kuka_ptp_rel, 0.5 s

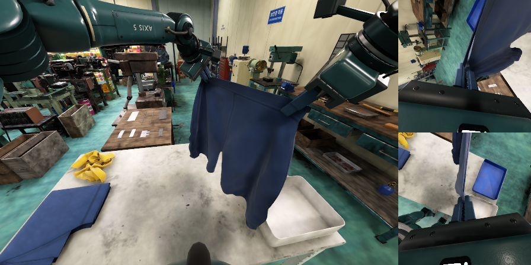R joints 151 61 -107 125 -68 79 18, 377 -192 535, 53 21 -82, 66 -71 24, 3. L joints 128 5 -123 57 -52 44 -97, 662 -34 535, 61 -40 -68, -37 61 -70, 3. Torso joints 502. Base. Head 0 34. Camera 118 0 648, 83 0 -56, 0 -100 0

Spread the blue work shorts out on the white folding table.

R: PTP_REL {A1 -2.82, A2 2.01, A3 1.54, A4 6.95, A5 -4.97, A6 -1.79, A7 12.88}
R: GRIP(0.4)
L: PTP_REL {A1 -8.05, A2 -9.34, A3 1.50, A4 -9.83, A5 -4.09, A6 -8.70, A7 -4.00}
L: GRIP(0.1)
SET_torso({t1 1.6})
